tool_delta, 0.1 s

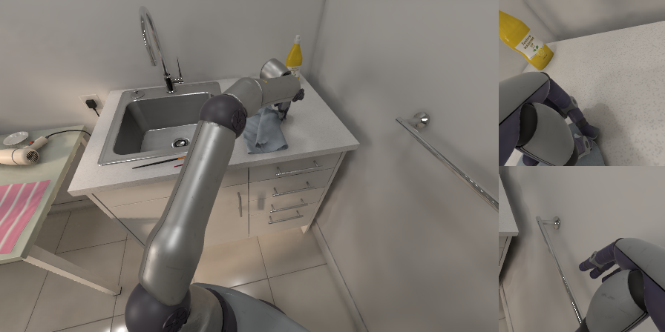R 409 217 191, 0 100 0, 62 0 78, 106, tips 16 -12 136, 28 115 137, 5 116 138, -18 116 134. L 136 506 722, -1 100 1, -40 0 -92, 0, tips 14 -44 134, 23 -56 135, 5 -32 80, -11 -28 70. Head 27 49. Camera 1442, 0 75 66, 100 0 0

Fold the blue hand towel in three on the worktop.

R500500500 L488502478499508492500t507470485i498528483m500501499r500500500 E499500
